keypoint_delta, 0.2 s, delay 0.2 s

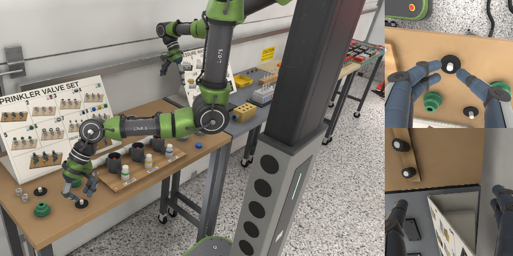R -33 621 1550, 0 100 0, -73 0 68, 126, tips 0 -75 146, 12 74 147, -12 74 147. L -277 745 789, 2 99 10, -68 9 -73, 23, tips 0 20 145, 12 -20 147, -12 -19 147. Camera 792, 5 50 86, 99 -11 0

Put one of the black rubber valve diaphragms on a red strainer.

R500500500500500500500500500 L501509499497500497503499503t500500499i500501500m500500499
